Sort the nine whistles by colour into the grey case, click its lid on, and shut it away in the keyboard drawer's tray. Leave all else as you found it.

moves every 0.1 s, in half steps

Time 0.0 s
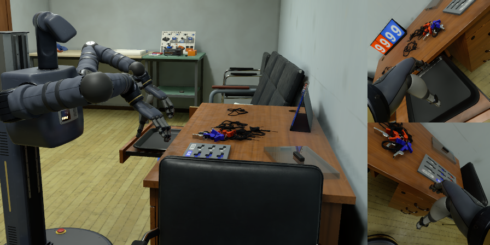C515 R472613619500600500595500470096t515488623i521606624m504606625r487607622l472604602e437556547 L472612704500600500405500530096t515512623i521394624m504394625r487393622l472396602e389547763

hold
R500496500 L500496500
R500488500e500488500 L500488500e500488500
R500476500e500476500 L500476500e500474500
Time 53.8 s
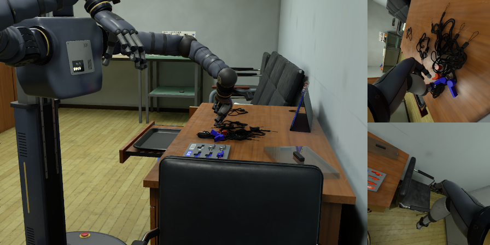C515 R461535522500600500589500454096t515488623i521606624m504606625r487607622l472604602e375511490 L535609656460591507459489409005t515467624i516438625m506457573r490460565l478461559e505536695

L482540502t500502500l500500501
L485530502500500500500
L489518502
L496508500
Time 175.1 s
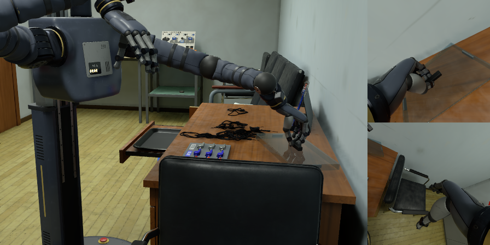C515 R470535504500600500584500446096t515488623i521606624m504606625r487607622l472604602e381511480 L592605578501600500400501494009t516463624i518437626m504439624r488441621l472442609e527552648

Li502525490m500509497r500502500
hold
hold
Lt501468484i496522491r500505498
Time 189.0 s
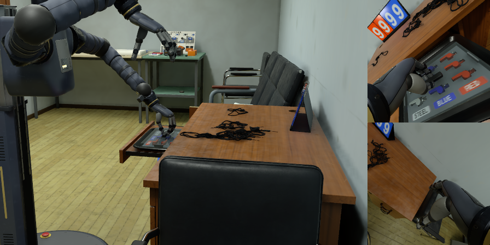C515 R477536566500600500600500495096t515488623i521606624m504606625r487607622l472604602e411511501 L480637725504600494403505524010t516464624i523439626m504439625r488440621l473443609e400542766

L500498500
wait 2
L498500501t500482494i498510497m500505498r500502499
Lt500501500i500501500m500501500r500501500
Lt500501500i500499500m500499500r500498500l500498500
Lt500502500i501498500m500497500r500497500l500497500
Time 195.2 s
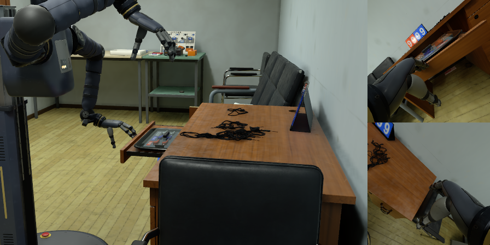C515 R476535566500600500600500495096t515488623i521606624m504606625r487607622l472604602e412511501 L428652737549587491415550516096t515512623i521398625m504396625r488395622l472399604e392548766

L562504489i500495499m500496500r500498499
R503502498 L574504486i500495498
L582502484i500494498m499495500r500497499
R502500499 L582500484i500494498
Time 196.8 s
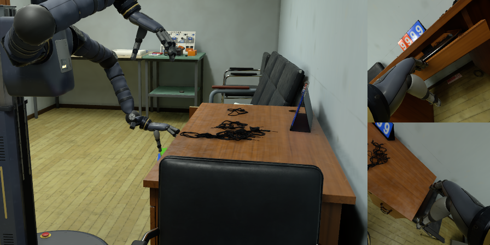C515 R476535566500600500600500495096t515488623i521606624m504606625r487607622l472604602e411511501 L486653726549587491415550516096t515512623i521393624m504393625r487393621l472399604e409556760

L527496495
L523496495m500496499
R502500499 L526496496i500495498
L526496496
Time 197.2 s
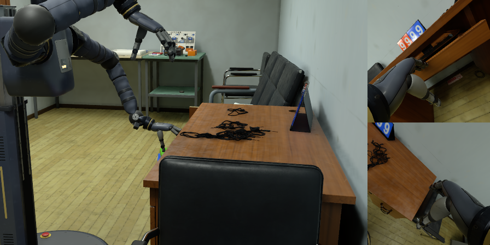C515 R476535566500600500600500495096t515488623i521606624m504606625r487607622l472604602e411511501 L490653725549587491415550516096t515512623i521394624m504393625r488393621l472399604e411557759

L526496496m500496499
L523498495
L517498497
L511498498
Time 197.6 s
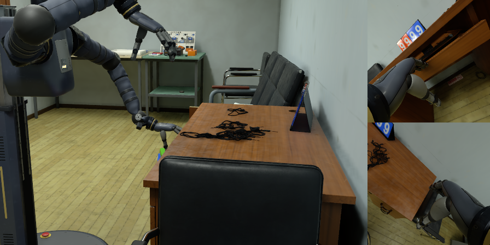C515 R476535566500600500600500495096t515488623i521606624m504606625r487607622l472604602e411511501 L493653725549587491415550516096t515512623i521394624m504393625r488393621l472398604e412558758

Lm500497500
hold
Li500495498
hold
L506498499m501497499
L492498503
L475498506
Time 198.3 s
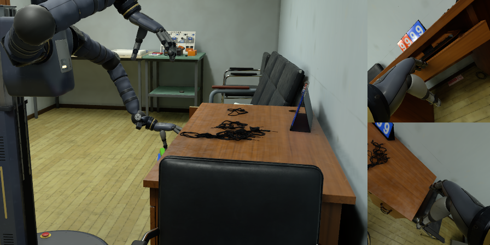C515 R477535566500600500600500495096t515488623i521606624m504606625r487607622l472604602e411511501 L492652725549586491415550516096t515512623i521390623m505391625r488393621l472398604e412558758

L458498508i500498499m500499500
L446496508i500503501m499502501
L443490510i500504502m499503501
L442484513
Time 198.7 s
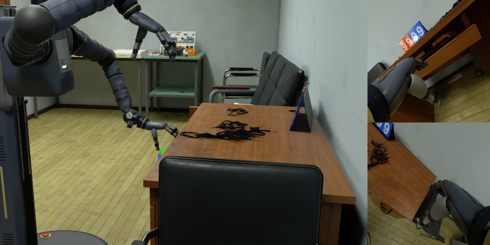C515 R476535566500600500600500495096t515488623i521606624m504606625r487607622l472604602e411511501 L481651727549587491415550516096t515512623i521392623m504393625r488393621l472398604e407554761

L439478512i500502501
L438474511
L446476508
L459482507
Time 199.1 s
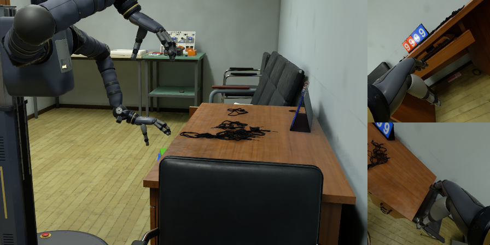C515 R476535566500600500600500495096t515488623i521606624m504606625r487607622l472604602e411511501 L469646729549587491415550516096t515512623i521394624m504393625r488393621l472398604e399548765

L477492505
hold
hold
hold
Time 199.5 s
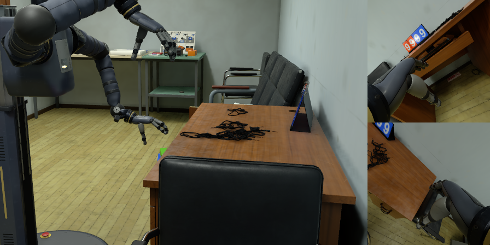C515 R477535566500600500600500495096t515488623i521606624m504606625r487607622l472604602e411511501 L467645729549587491415550516096t515512623i521394624m504393625r488393621l472398604e398546766

hold
hold
hold
hold
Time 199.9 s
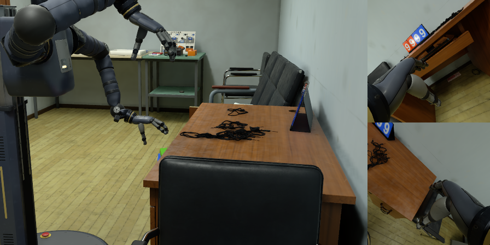C515 R477535566500600500600500495096t515488623i521606624m504606625r487607622l472604602e411511501 L467645729549587491415550516096t515512623i521394624m504393625r488393621l472398604e398546766

hold
hold
hold
hold
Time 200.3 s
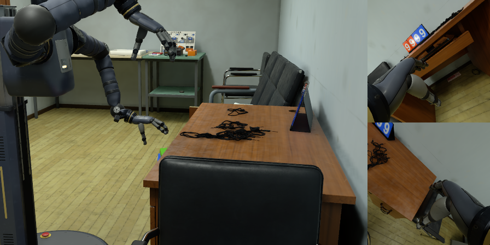C515 R477535566500600500600500495096t515488623i521606624m504606625r487607622l472604602e411511501 L467645729549587491415550516096t515512623i521394624m504393625r488393621l472398604e398546766

done
